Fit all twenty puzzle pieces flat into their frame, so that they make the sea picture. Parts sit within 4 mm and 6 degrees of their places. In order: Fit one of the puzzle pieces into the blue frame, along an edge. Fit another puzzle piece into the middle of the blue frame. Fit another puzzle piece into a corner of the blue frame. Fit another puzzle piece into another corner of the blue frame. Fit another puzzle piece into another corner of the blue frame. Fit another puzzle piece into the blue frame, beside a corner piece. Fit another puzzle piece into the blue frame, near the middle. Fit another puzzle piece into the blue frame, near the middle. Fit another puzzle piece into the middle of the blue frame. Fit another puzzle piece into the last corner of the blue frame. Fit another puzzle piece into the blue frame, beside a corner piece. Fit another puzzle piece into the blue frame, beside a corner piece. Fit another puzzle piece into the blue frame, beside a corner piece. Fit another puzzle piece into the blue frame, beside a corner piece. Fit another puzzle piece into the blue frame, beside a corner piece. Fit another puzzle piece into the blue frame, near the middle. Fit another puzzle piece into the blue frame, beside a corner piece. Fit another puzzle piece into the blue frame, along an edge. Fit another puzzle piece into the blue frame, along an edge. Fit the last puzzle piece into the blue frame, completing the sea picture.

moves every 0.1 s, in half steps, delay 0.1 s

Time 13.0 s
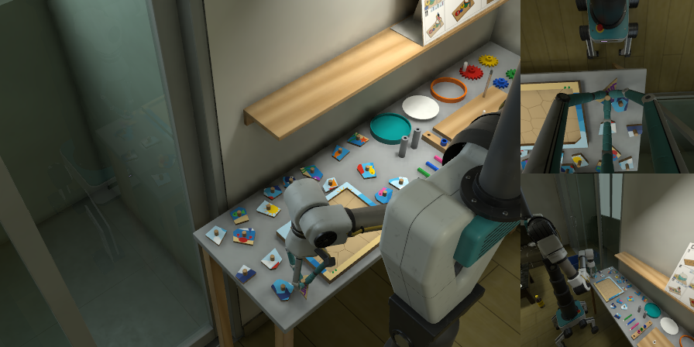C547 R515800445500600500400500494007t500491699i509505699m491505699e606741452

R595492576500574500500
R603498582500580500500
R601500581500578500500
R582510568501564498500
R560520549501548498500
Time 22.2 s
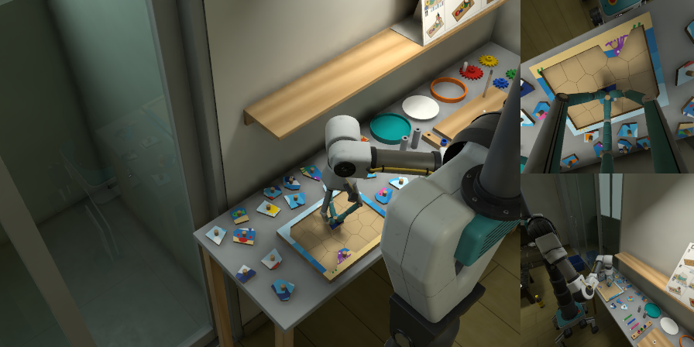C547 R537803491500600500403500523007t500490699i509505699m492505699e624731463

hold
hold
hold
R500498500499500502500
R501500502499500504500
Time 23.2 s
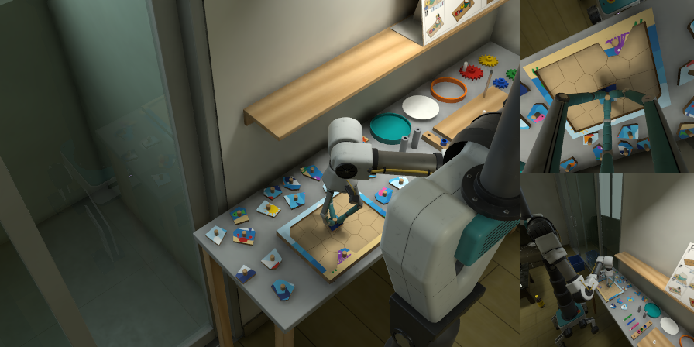C547 R537805492498600500403498523007t500490699i509505699m492505699e625731462

R499510496
R499508496
R499506496
hold
hold
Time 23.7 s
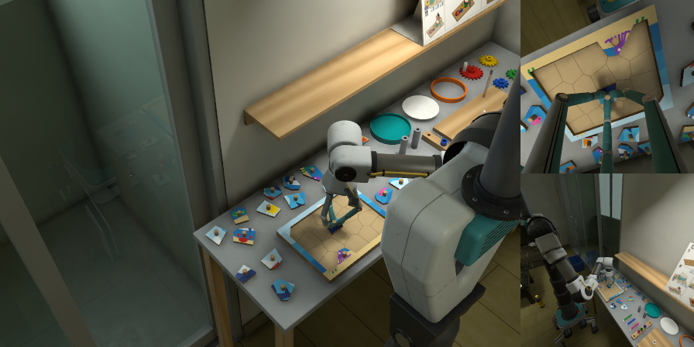C547 R537807492498600500403498523007t500490699i509505699m492505699e624731462

hold
R501500498t500504499i493496497m506497498
Rt500499500i500500501m501500500
Ri501500500m499500500
Rt500498500i501501500m499501500
Rt500498500i501501499m498501500
R499496498t500497500i502501500m498501500
R499488498t500497500i503502500m497502500
R498478499t500497500i503502500m497502500
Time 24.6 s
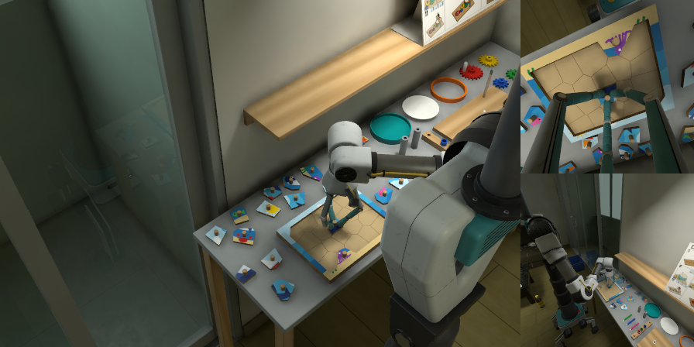C547 R537808492498600500403498523014t500486699i512507699m489507699e625731462

R497466503t500497500i503501500m497502500
R496462514504502501500t500497500i503501500m497502500
R490466538513504502500t500496501i503502500m496502500
R486478567524504503500
R479488598533506505500
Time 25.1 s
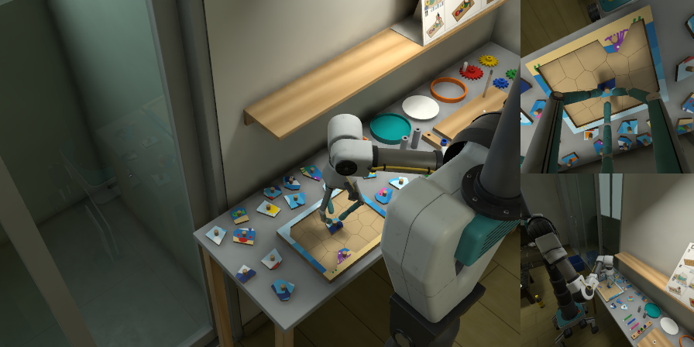C547 R536802496497600504403496524026t500481699i517510699m484510699e624730464

R473496622542508507500t500499500i501500500
R469498636546508509500
R470500640549508511500
R473504627545506510500
R478508609538506508500
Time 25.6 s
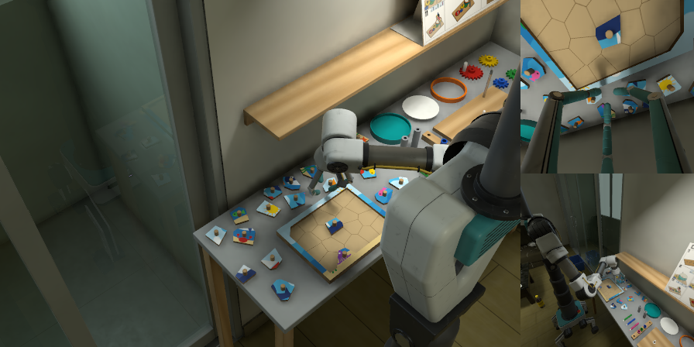C547 R530801524493594532405484526028t500480700i518510699m482510699e619730467

R482508574527504507500
R490508545518502505500
R495502520
hold
hold
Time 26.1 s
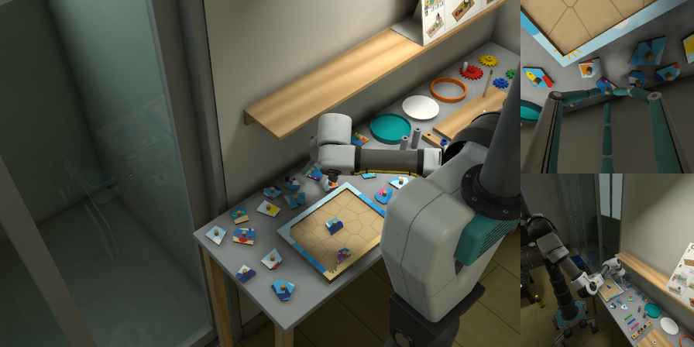C547 R527803538490588546406476525028t500480700i518510699m482510699e616730467

hold
hold
R497510503
R495520510t500503500i498499500m502499500
R494532516t500505500i496498500m504498500
R495536518t500505500
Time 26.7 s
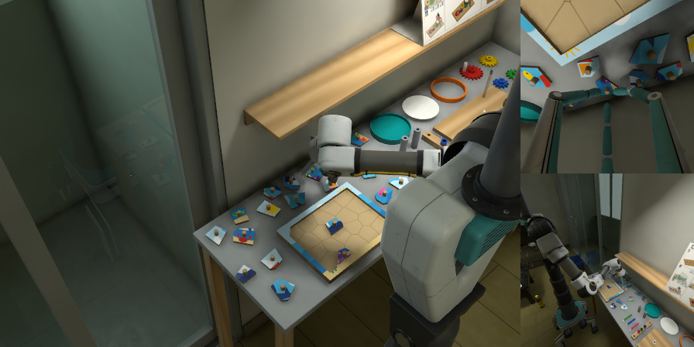C547 R526805539490588547406476525025t500481700i517510699m483510699e615731467

R496534516t500505500i496498500m504498500
R497524511t500505500i496498500m504498500
R498514507t500505500i496497500m504497500
Rt500505500i496497500m504497500
Rt500499500i496497500m499500500
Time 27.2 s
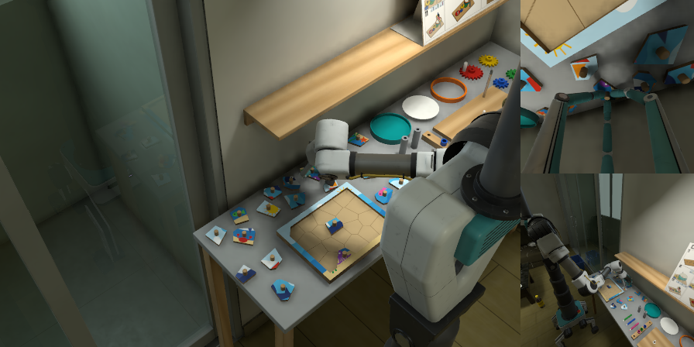C547 R526810542490588547406476525011t500490699i510506699m489507700e612731466

R499502498t500501499i498498499m503498499
Rt500505498i494496497m508495497
R501500496
R501484489m507496497
R503466480
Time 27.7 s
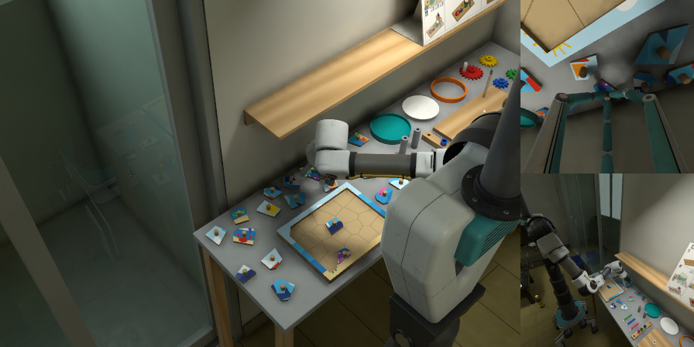C547 R526810542490588547406476525009t500491699i509506699m489506699e613732466

R504440472500496500500t500504499i496497499m506496498
R507426460500488500500i497498499m504497499
R510438443501470498500t500504499i496498499
R512458421501448498500
R517478395501424498500m505496498
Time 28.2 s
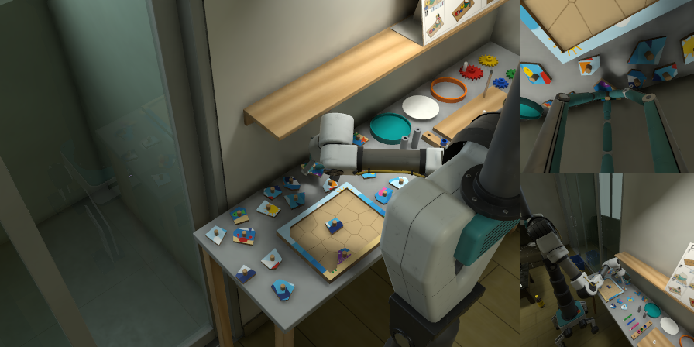C547 R527799535486588546404476516009t500490699i509506699m489507700e623728467

R519490373499406498500
R520494361499394498500
R516498356498388499500i495496498m506496498
R514498356498386499500t500505498m507496497
R512498357498386499500
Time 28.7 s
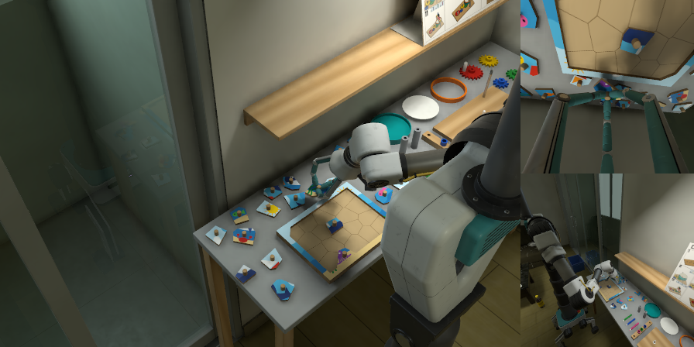C547 R529798508462588527415478451009t500490699i509505699m490506700e645713471

R513496359498386499500i494497498
R509496360498386499500m506495498
R507496367496390499500
R505500374496398499500
R503510397498416499500
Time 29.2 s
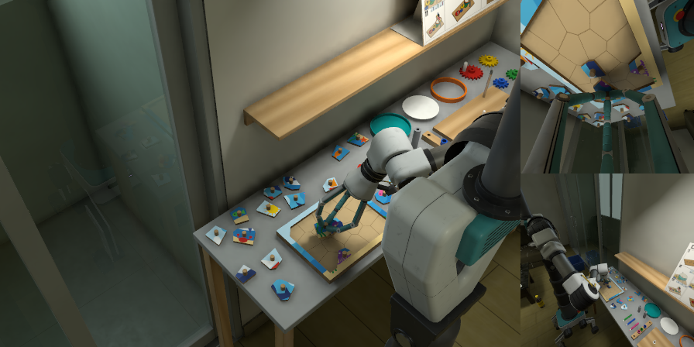C547 R531798477455589491475478406009t500491699i509505699m490506699e648700479

R500518423498438499500
R500524452498462499500
R500524477t500503499i496498498m505496498
R499516490500492500500
hold
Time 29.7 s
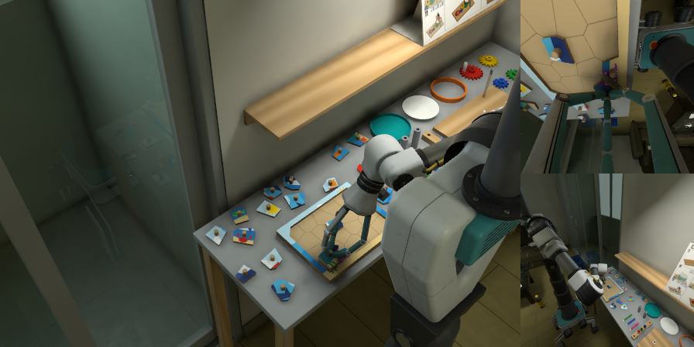C547 R532802464461589475509477403009t500490699i509505699m490506699e643702481

hold
hold
R501500502498502501500
R500502506499502502500
R500504508
R501508504501502502500
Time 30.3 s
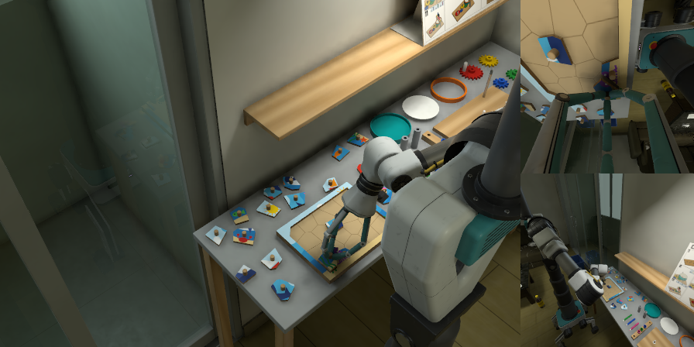C547 R531803464461588475510477403009t500490699i509506699m489506699e643702481

hold
R499506496
R499506496
R499508496
R501510496
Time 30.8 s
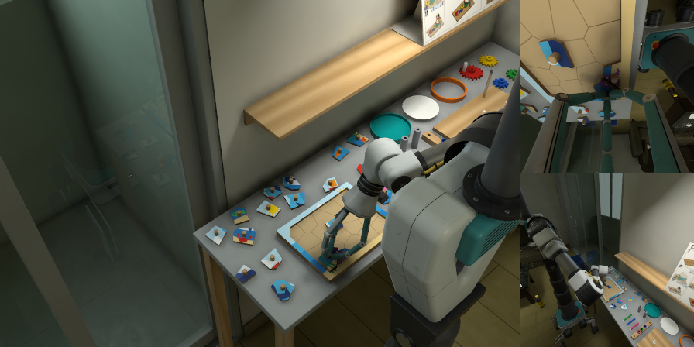C547 R531805465460588475509477403009t500490699i509506699m489506699e643702481

R501510496
R502508493
R500506494
R500504494
hold
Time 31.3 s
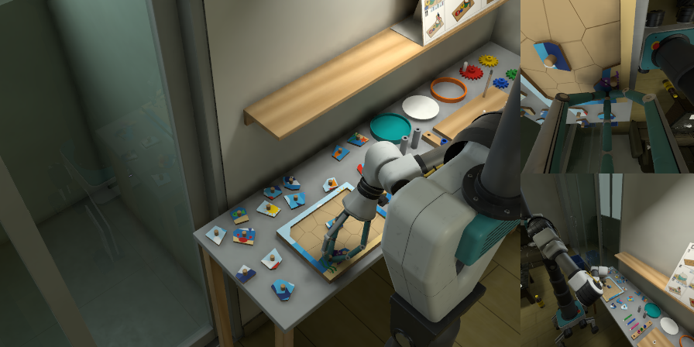C547 R532807464460588475509477403009t500490699i509506699m489506699e643703480

hold
Rt500502499i497499499m504497498
Rt500501500i499500500m501499500
Rt500499500i501500500m499500500
Rt500499500i501501500m499501500
Rt500498500i502501500m499501500
R499498498t500497500i503502500m498501500
R499490498t500493500i506503500m495503500
R499480498t500490501i509505501m495503500
R499470498499502498500t500491501i506503501
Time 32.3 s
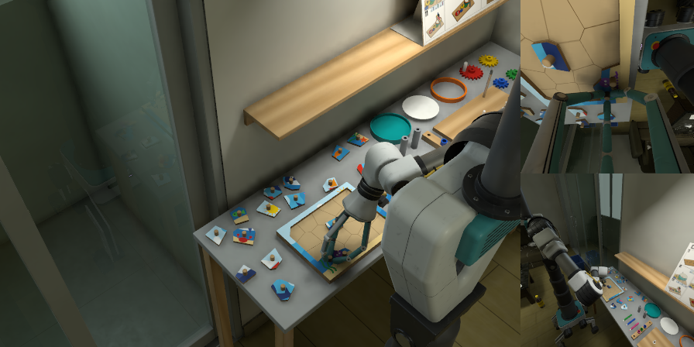C547 R532807464460588475509477403020t500484699i514508699m485509700e643703480

R499464496500506494500t500497501
R496468495500514485500
R494476493501524477500i499500500
R490484495503538466500
R487490498507548458500
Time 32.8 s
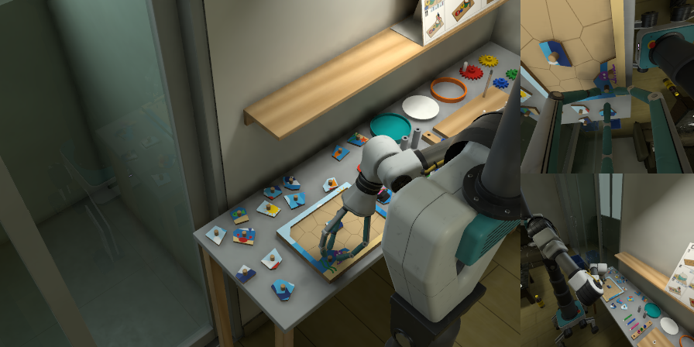C547 R532801464466592479498477403029t500479700i518511700m482510700e641704481

R476492505510554455500
R466494518514558454500
R449494538516560456500
R431496556519560457500
R420496567521560458500
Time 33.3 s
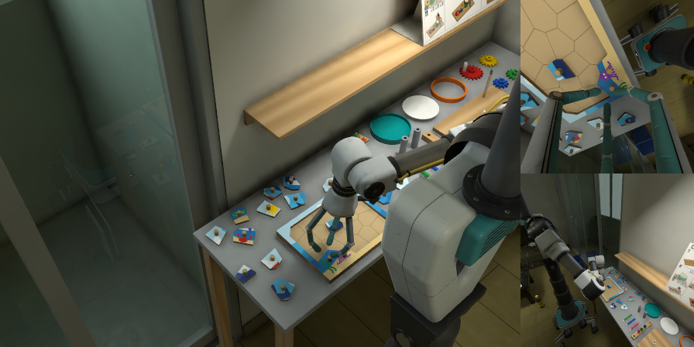C547 R527801469490599495455491411028t500479700i518511700m482510700e620717481

R415498573526560459500
R414496575529558464500
R414496577530554468500
R415496579528546475500
R417498581523534481500
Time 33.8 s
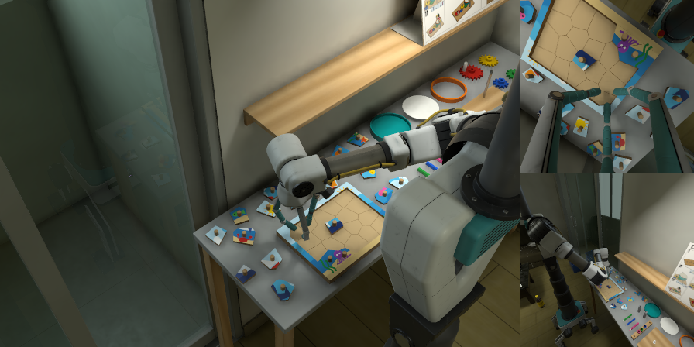C547 R511801486518598510425520438028t500479700i517511700m482510700e586722479

R420498582516522489500
R424498581
R434502574506504498500
R443506562
R460508543
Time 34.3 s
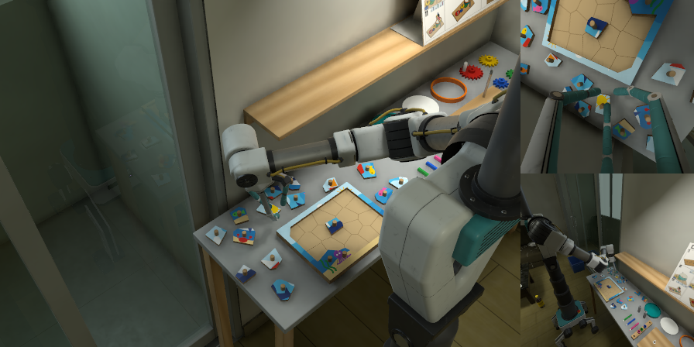C547 R496801503527595516419531450028t500479700i517511700m482510700e565717477

R476506526
R489504512
hold
hold
hold
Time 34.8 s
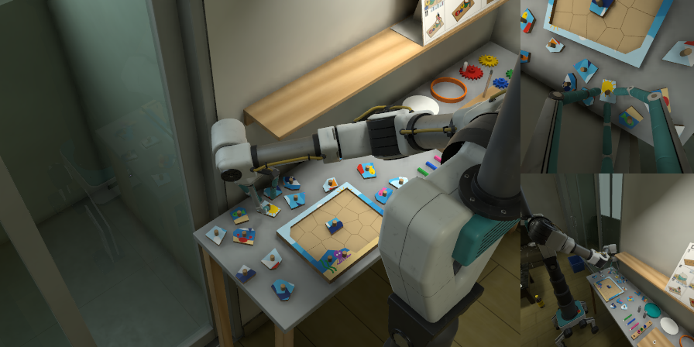C547 R492803508526595516419531450028t500479700i517511700m482510700e560715476

hold
R502508499
R505518503t500504500i498498500m503498500
R506530505t500506500i496497500m505497500
R507534504t500506500i496497500
R507532502500500500500t500506500i496497500m505497500
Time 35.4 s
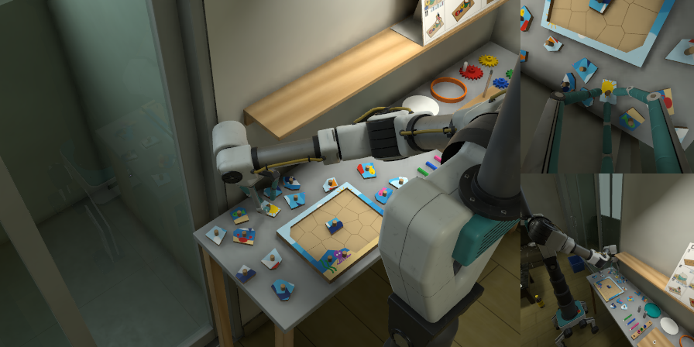C547 R492806509526595516419531450020t500484700i515509700m486508700e560716475

R504524501t500506500i496497500m505497500
Rt500506500i495498500m505497500
Rt500506500i495498500m505497500
Rt500504499i496499499m504499499
R501502498t500508496i491496496m509496496
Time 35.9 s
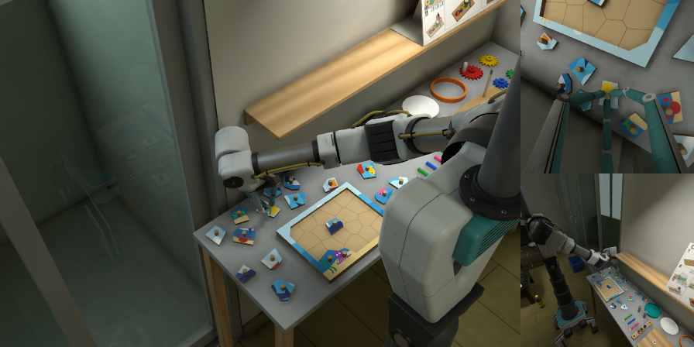C547 R493810509526595516419531450009t500490701i511505700m491505700e559717474

Rt500510495i488495495m511495495
R501498498t500509496
R498484494i489495496
R496464493e505488515
R495442489500496500500
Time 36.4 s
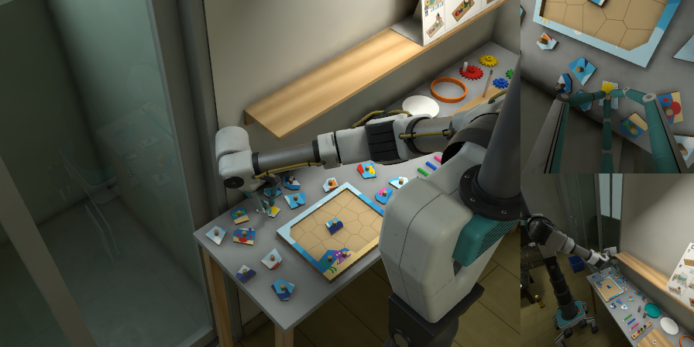C547 R493810509526595516419531450007t500492699i510506699m492505699e560717475

R504428486500490500500
R531440476498476499500
R560460470498458499500
R596480464496438499500
R621490465496422499500
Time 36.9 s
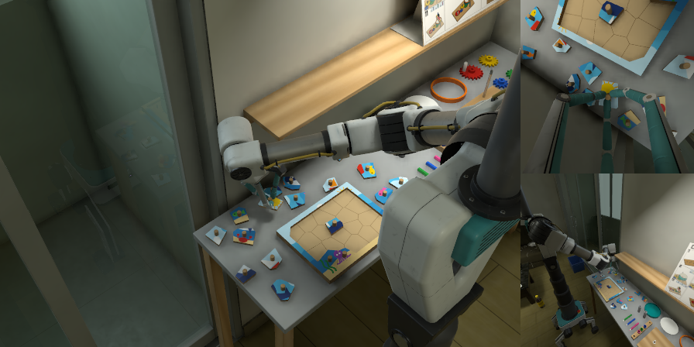C547 R498799506523595520428531438007t500492699i510506699m492505699e574716482

R640494472496414499500
R647496484494410500500
R647498505494408500500
R644498522492408500500
R633498542492412502500
